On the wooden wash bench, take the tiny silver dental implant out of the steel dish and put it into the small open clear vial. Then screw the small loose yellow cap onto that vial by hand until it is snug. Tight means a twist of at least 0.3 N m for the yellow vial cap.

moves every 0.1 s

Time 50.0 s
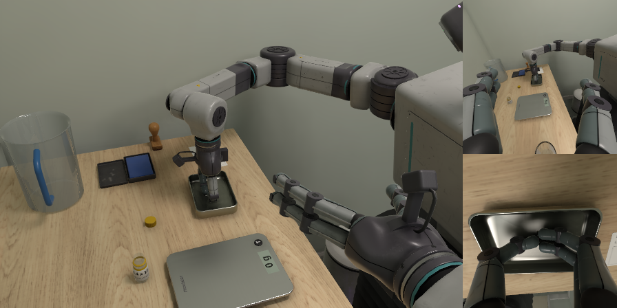C534 R487668457500600500477500597000t500490629i512506630m488506630e534615538 L532578346476518595596518521126t500575645i512426647m488426647e597646294

R501489500
R501488500500500501500
R501486500500500502500e498493498
R501483500499500504500
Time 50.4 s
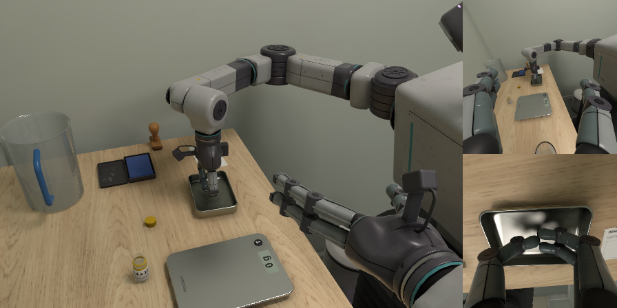C534 R487664457499600500477500597000t500490629i512506630m488506630e534613538 L532578347476518595596518521126t500575645i512426647m488426647e597646294

R499478495497498508500
R497476488496497511500
R491475479494495513500
R487476472492493514500
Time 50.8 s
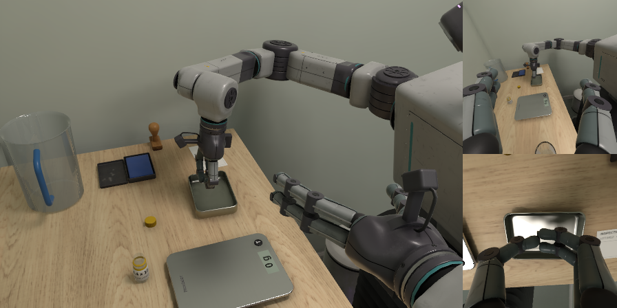C534 R484654452485599494472502596000t500490629i512506630m488506630e534611538 L532578347476518595596518521126t500575645i512426647m488426647e597646294

R485477468491492515500
R485478468491492515500
R485479468492493515500
R485479468492493515500
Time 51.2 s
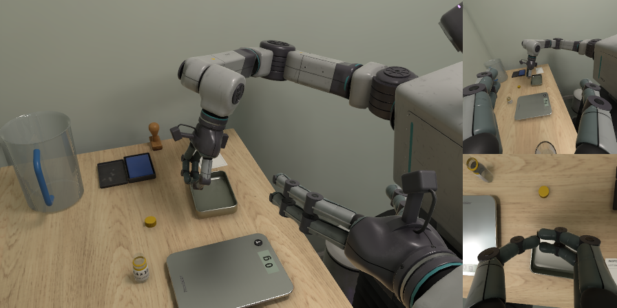C534 R477645438466592480461506592000t500490629i512506630m488506630e532610535 L532578346476518595596518521126t500575645i512426647m488426647e597646294

R484480467491492515500
R484482468491492515500
R484488468491492515500
R484493467491493516500
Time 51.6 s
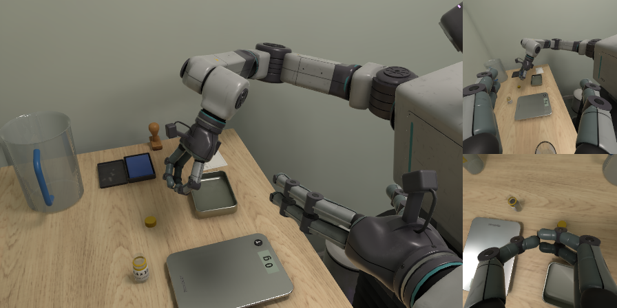C534 R469638423451579464449507586000t500490629i512506630m488506630e529611531 L532578346476518595596518521126t500575645i512426647m488426647e597646294

R483498466491493516500e492505488
R483500465491493516500
R483501466492493516500
R483501466492493516500
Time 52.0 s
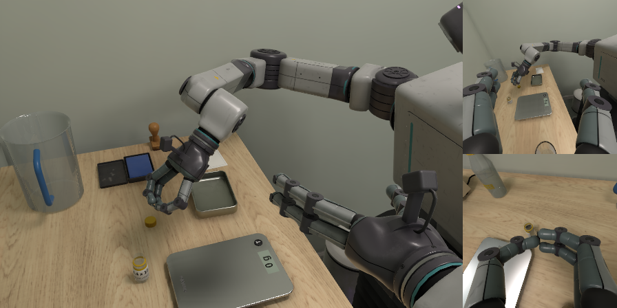C534 R461638408439561450439505579000t500490629i512506630m488506630e525613526 L532578346476518595596518521126t500575645i512426647m488426647e597646294

R484501467491493515500
R484503468492494514500
R488508477494496510500
R494512488496498506500
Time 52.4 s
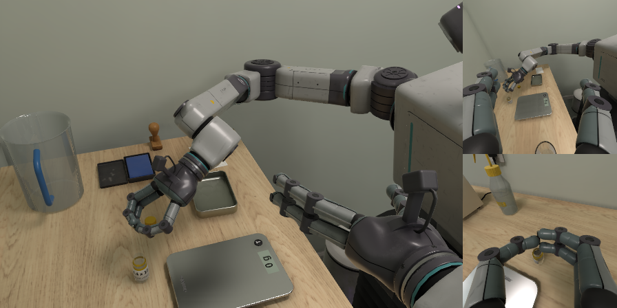C534 R454639395434544439432501574000t500490629i512506630m488506630e522618520 L532578346476518595596518521126t500575645i512426647m488426647e597646294

R499509496498499503500
hold
R501499501
hold
hold
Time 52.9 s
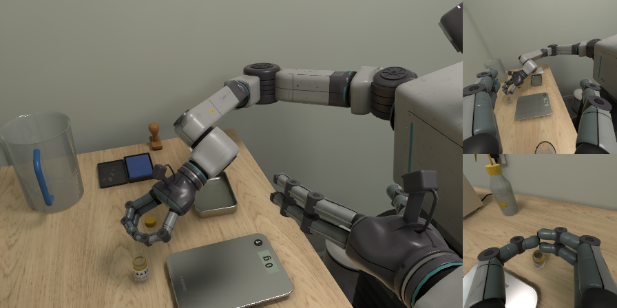C534 R454642394434541438432500573000t500490629i512506630m488506630e522620520 L532578346476518595596518521126t500575645i512426647m488426647e597646294

hold
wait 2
R501499502
hold
hold
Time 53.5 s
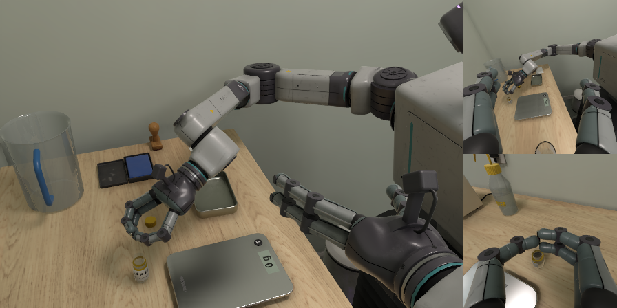C534 R453642394434541438432500573000t500490629i512506630m488506630e522620520 L532578346476518595596518521126t500575645i512426647m488426647e597646294

R501498500m500496498
R501499500
R501505498
R502511497500499501500
R502513497
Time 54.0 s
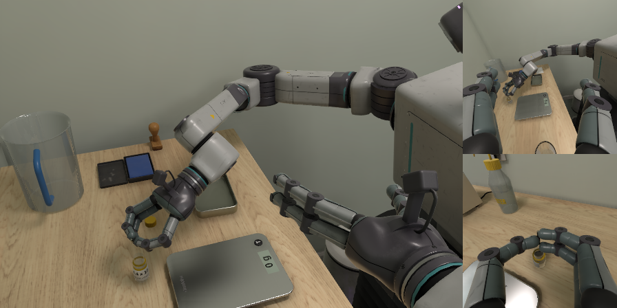C534 R454646393434541437431500572000t500490629i512506630m488506630e522621519 L532578346476518595596518521126t500575645i512426647m488426647e597646294

R501511499
R501509500
R501507501
R502503501
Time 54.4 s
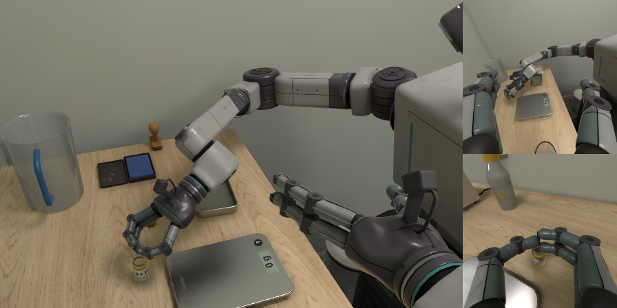C534 R454650393434541437431500572000t500490629i512506630m488506630e522624519 L532578346476518595596518521126t500575645i512426647m488426647e597646294

hold
hold
hold
Rt500501499i500499500m500498499
Rt500501500i500499500m500499500
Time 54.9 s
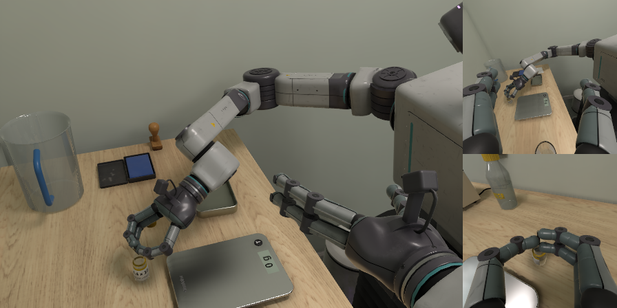C534 R454650393434541437431500572000t500490629i512506630m488506630e522624519 L532578346476518595596518521126t500575645i512426647m488426647e597646294

Rt500499500i500501500m500501500
Rt500498500i500502500m500502500
Rt500497500i500503500m500503500
R501499500t500494500i500507500m500508500
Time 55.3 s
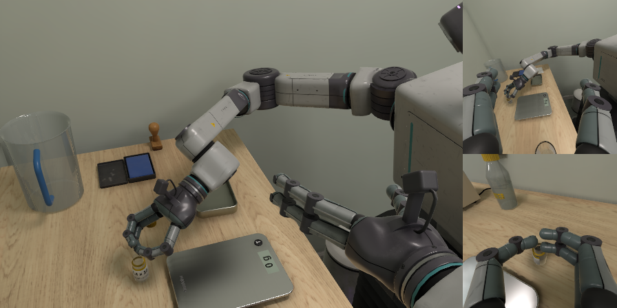C534 R454650393434541437431499572003t500488629i512508630m488508631e522624519 L532578346476518595596518521126t500575645i512426647m488426647e597646294

Rt500496500i500507500
hold
hold
hold
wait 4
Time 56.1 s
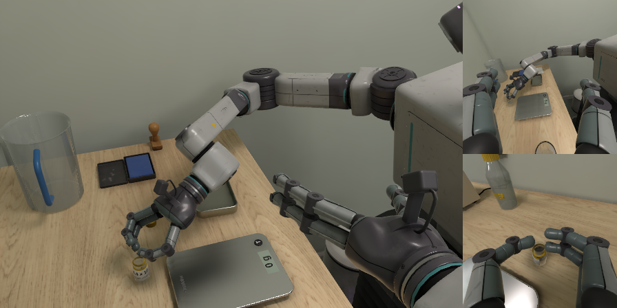C534 R454650393434541437431499572013t500484629i512514630m488514631e522624519 L532578346476518595596518521126t500575645i512426647m488426647e597646294

R503490503
R505482505e500491502
R505478506e500489503
R506481504e500492502
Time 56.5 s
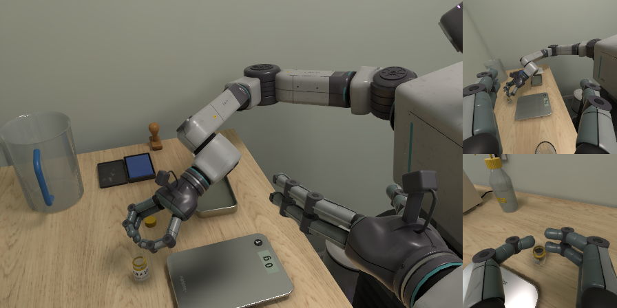C534 R455645394434541437431499572013t500484629i512514630m488514631e523621521 L532578346476518595596518521126t500575645i512426647m488426647e597646294

R504487502e499496499
hold
hold
hold
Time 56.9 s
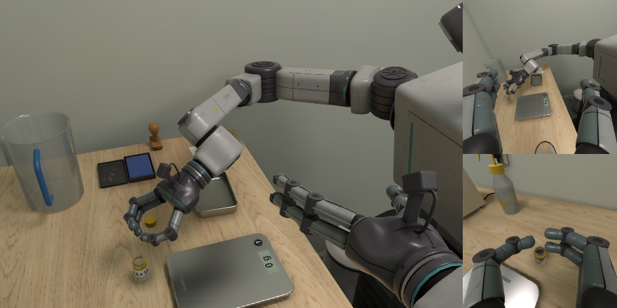C534 R456642394434541437431500572013t500484629i512514630m488514631e523620521 L532578346476518595596518521126t500575645i512426647m488426647e597646294

hold
Rt500493507i500507507m500507507
Rt500476516i500525516m500525516
Rt500457517i500540517m500540517
Rt500452509i500546509m500546509
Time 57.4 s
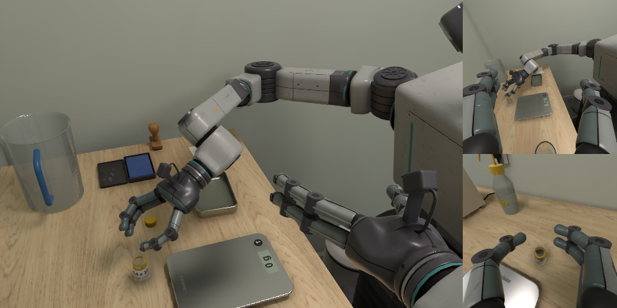C534 R456642394434541437431499572059t500462645i512537646m488537646e523620521 L532578346476518595596518521126t500575645i512426647m488426647e597646294

Rt500465501
Rt500482497i500517498m500518498
Rt500492498i500510498m500510498
hold
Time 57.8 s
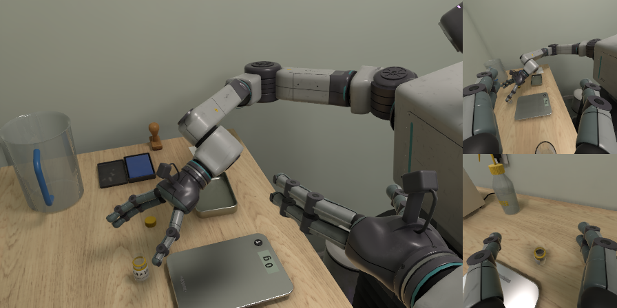C534 R456642394434541437431499572126t500426646i512570647m488570648e523620521 L532578346476518595596518521126t500575645i512426647m488426647e597646294

hold
hold
Le511492490
Le522484479
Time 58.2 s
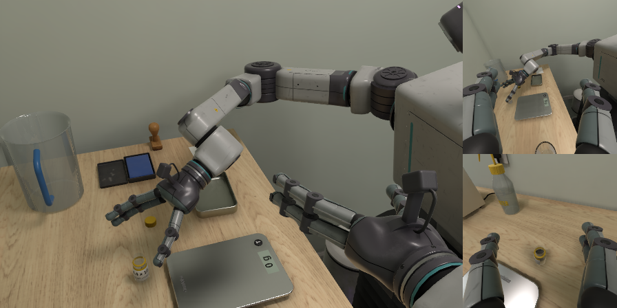C534 R456642394434541437431500572126t500424646i512574647m488574647e523620521 L532578347476518595596518521126t500575645i512426647m488426647e599645292

Le527479476
Le526479479
Le524477482
Le523476484
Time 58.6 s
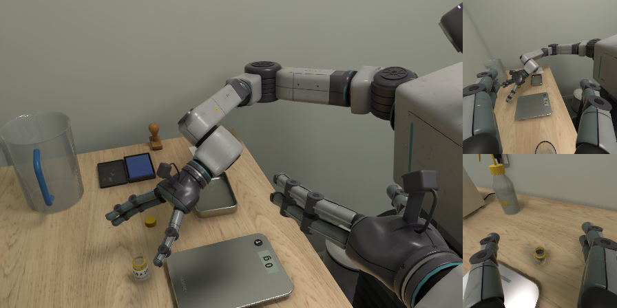C534 R456642394434541437431499572126t500424646i512574647m488574647e523620521 L532578346476518595596518521126t500575645i512426647m488426647e610636283

R501499501 Le522475486
L501499501e521475488
Le518476490
Le516477492
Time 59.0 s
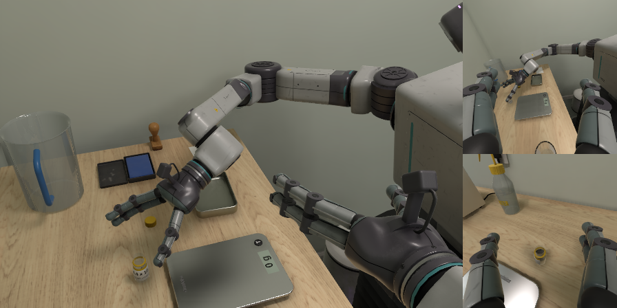C534 R456642394434541437431499572126t500424646i512574647m488574647e523620521 L532578346476518595596518521126t500575645i512426647m488426647e620625277

Le514477494
Le512479496
hold
hold
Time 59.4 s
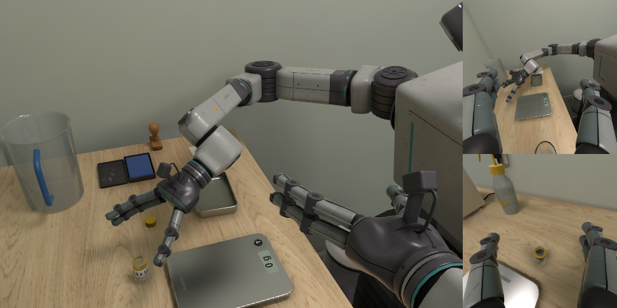C534 R456641394434541437431499572126t500424646i512574647m488574647e523619521 L532578346476518595596518521126t500575645i512426647m488426647e626617275

hold
hold
hold
R502497508505496498500t500503500i500498500m500498500 L490510510499494498500t500498500i500502500m500502500e499499500
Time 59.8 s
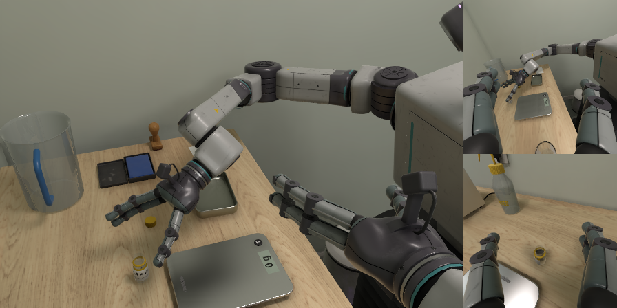C534 R456642394434541437431500572126t500424646i512574647m488574647e523619521 L532578346476518595596518521126t500575645i512426647m488426647e626617275

R503496515511492497500t500508500i500492500m500492500 L478522518498488496500t500492500i500508500m500508500e499500500
R503495519513490496500t500512500i500488500m500489500 L473528522498485494500t500488500i500512500m500512500
R503496517514489495500t500511499i500489499m500490499 L473527522497484494500t500489500i500511500m500511500
R502496517514489495500t500508499i500489499m500490499 L472528522497484494500t500492500i500511500m500511500
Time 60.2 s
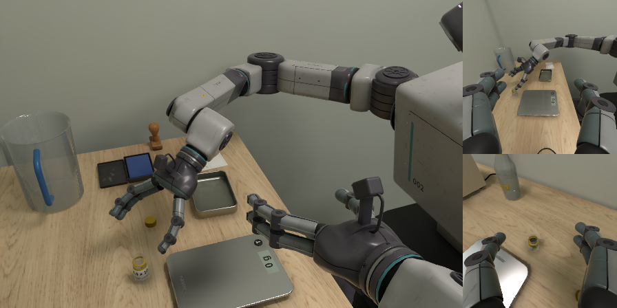C534 R457641401445555438422492562109t500436646i512562647m488562647e524614525 L521589354460523589591512539108t500564646i512438647m488438647e625617275

R503496516514488496500t500507500i500489500m500489500 L472527522498484495500t500494500i500511500m500511500
R504497517514488496500t500506500i500487500m500488500 L472528522498485495500t500495500i500511500m500511500
R504496516514489495500t500506500i500487500m500488500 L473527522497485495500t500494500i500511500m500511500
R504496516514489495500t500506500i500488500m500488500 L473527522497484494500t500493500i500511500m500511500
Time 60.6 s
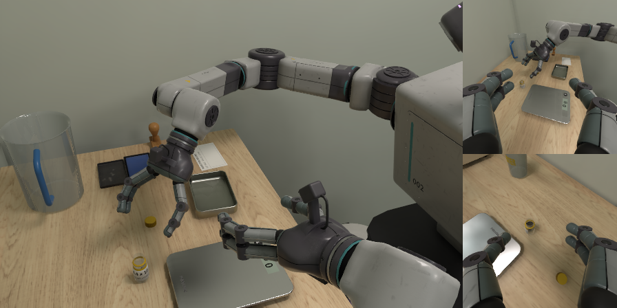C534 R458641408459571443412486546086t500444646i512547646m488549647e524611525 L508602363444530577582507557088t500556646i512451647m488451647e619617276

R504496516513489496500t500508500i500488500m500488500 L473527521497484494500t500492500i500511500m500511500e477485505
R503497516513489496500t500509500i500488500m500488500 L472527521497484494500t500491500i500510500m500510500e475482506
R502498516514489496500t500509500i500488500m500488500 L472527522498484495500t500491500i500505500m500505500e470480510
R501500517515489496500t500509500i500489500m500488500 L472527522498484494500t500491500i500504500m500504500
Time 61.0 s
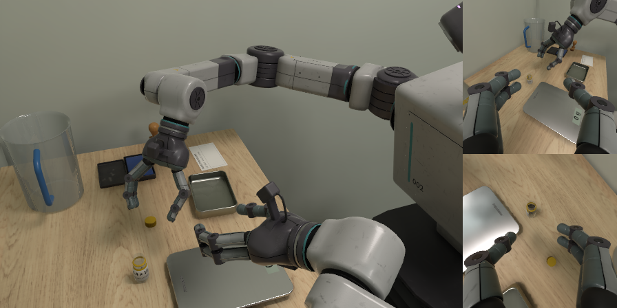C534 R459640414471582450406484530066t500453646i512535646m488536647e523609522 L497612370432537564569503572069t500548646i512462647m488462647e609610279

R500503517515489495500t500509500i500495500m500495500 L472528522497485494500t500492500
R499505517514489495500t500511500i500496500m500495500 L471528522497485494500t500500499i500504499m500504499
R498507517514489496500t500512500m500497500 L471529521497485495500t500493499i500508499m500508499
R497507517514489496500t500502500 L473530520498486496500t500499500i500501500m500501500
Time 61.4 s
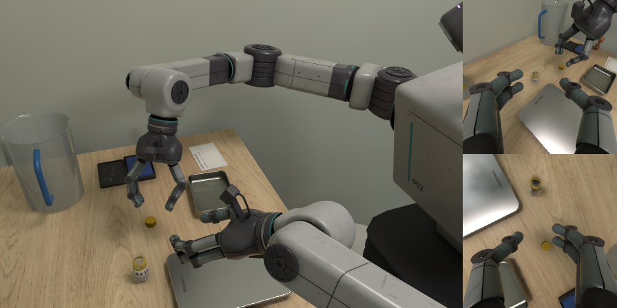C534 R459643421484592465402487511046t500465646i512527647m488528647e521606518 L484625379424544547553500585058t500541646i512465646m488465646e594602287

R498507516514490496500t500508498i500492498m500491498 L475531517499487498500t500492499i500503500m500503500
R498507516514490496500t500504500i500499500m500499500 L477536514500491501500t500499500i500496500m500496500
R498507515514489496500t500507499i500497499m500496499 L481538511502495505500
R498508515514489496500t500512497i500493498m500494498 L484538507503498507500
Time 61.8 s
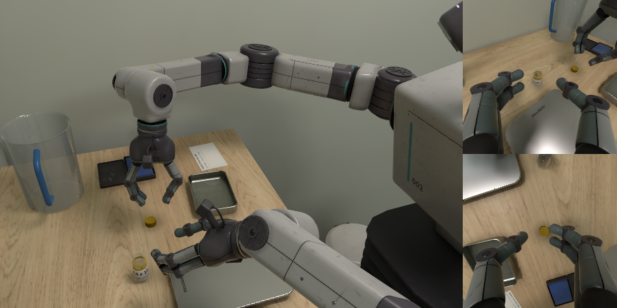C534 R457647430495599485401493491033t500473645i512523646m488523646e518604512 L472642387417543535539500592053t500536645i512466646m488466646e582607295

R498509514514490496500t500500501i500503501m500503501 L487534505503499507500
R495514510510493497500t500497501m500505501 L489529504502499506500
R493517505506496499500 L492522504502500505500e495522507
R496512501503498500500 L497511502
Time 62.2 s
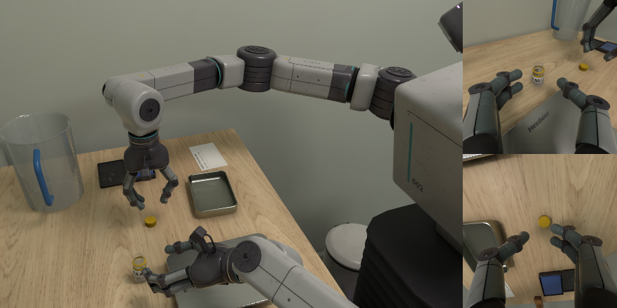C534 R455653434500600499402500480034t500474645i512525647m488525646e516604506 L467655389414535536539500592055t500536645i512464646m488464646e580619298

hold
hold
R502498500
L501499500
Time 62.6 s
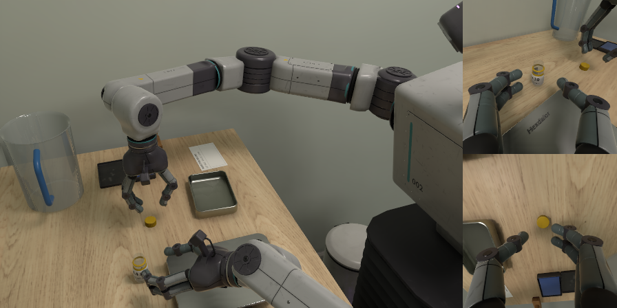C534 R455654434500600500402500479036t500473645i512526647m488526646e516604506 L467655389413534537539500592055t500536645i512464646m488464646e580620298

hold
R501499499 L501498500
hold
hold
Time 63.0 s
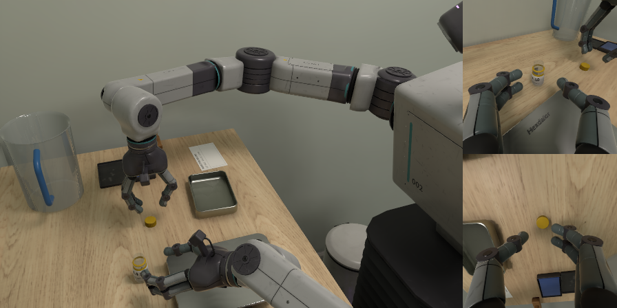C534 R455655434500600500402500479036t500473645i512526647m488526646e516604506 L467655389413534537539500592055t500536645i512464646m488464646e580620298

hold
R500504498 L497502501t500495500i500505500m500505500
R499510496 L492507502
R498513495 L490510503500499500500
R499512496 L490509504t500495499i500503500m500503500
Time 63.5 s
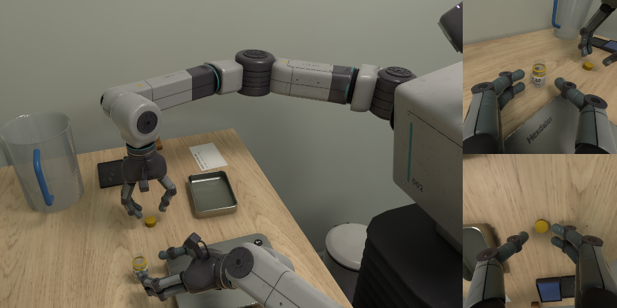C534 R454659433500600500402500479036t500473645i512526647m488526646e516606504 L464658390413534536538500592046t500532645i512468646m488468646e578622300

R500511497 L490507505t500499500i500501500m500501500
R501510499 L489506505
R502509500 L488505505
R502507500 L489504505t500501500
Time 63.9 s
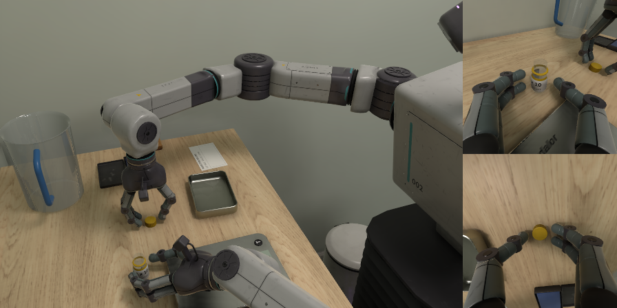C534 R454664432500600500402500479036t500473645i512526647m488526646e515608504 L458662392413534536538500592044t500531645i512469646m488469646e574624304

R501503500 L494501503
hold
hold
L502499499
hold
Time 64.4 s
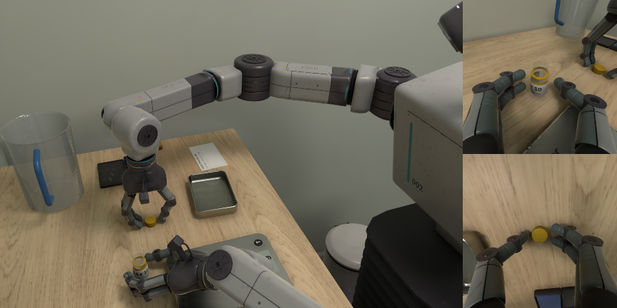C534 R453665432500600500402500479036t500473645i512526647m488526646e515609504 L456662393413534536538500592045t500531645i512469646m488469646e573624306

hold
L502498499
hold
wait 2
Rt500504500i500495500m500495500 Lt500495500i500504500m500504500
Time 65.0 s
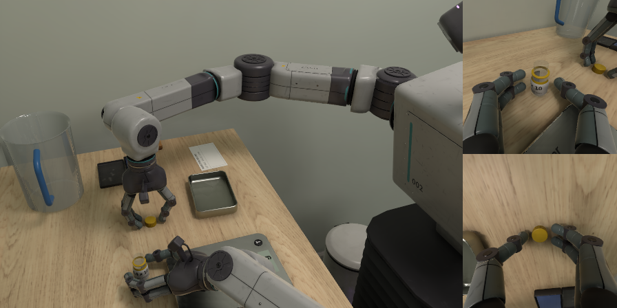C534 R453665432500600500402500479036t500473645i512526647m488526646e515609504 L456662392413534536538500592045t500531645i512469646m488469646e573624306

hold
R501499501t500504500i500495500m500495500 Li500504500m500504500
Rt500504500i500495500m500495500 Lt500496500i500504500m500504500
Rt500504500i500495500m500495500 Lt500496500i500504500m500504500
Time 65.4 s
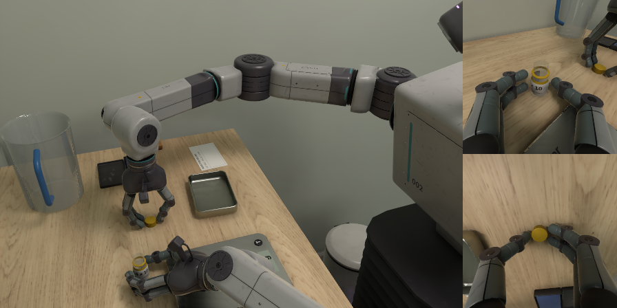C534 R453665433500600500402500479026t500478645i512521647m488520646e516609504 L456662392413534536538500592035t500526645i512474646m488474646e573624306

Rt500504500i500495500m500495500 Lt500496500i500504500m500504500
Rt500504500i500495500m500495500 Lt500496500i500504500m500504500
Rt500499500i500499500m500495500 Lt500496500i500504500m500504500
Rm500495500 Lt500496500i500504500m500504500
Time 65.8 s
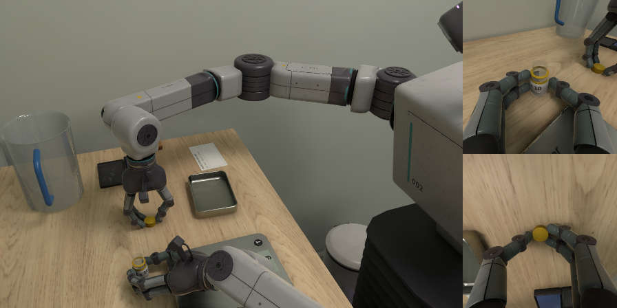C534 R453665433500600500402500479019t500480646i512519647m488515647e516609504 L456662392413534536538500592026t500522645i512479646m488478646e573624306

Rt500503499i500497499m500499499 Lt500501500i500504500m500499500
Rt500508498i500494498m500498499 Lt500499500i500501500m500501500
Rt500512497i500492498m500496498 Lt500494498i500502499m500504499
Rt500508498i500494499m500497499 Lt500490497i500504498m500507498
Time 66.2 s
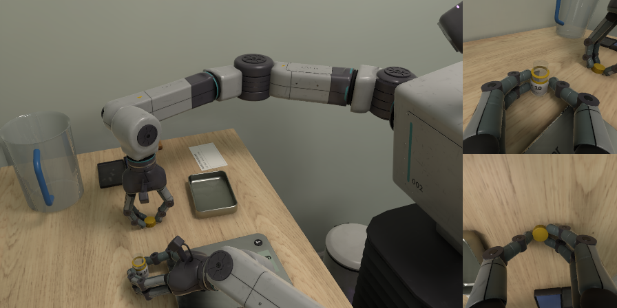C534 R453665433500600500402500479017t500482645i512518647m488514646e516609504 L456662392413534536538500592025t500521646i512480647m488478647e573624306

Ri500493498m500496498 Lt500489496i500506498m500507498
Rt500507497i500492497m500495498 Li500507498m500508498
Rt500508497i500491497m500494498 Lt500491497
Rt500509496
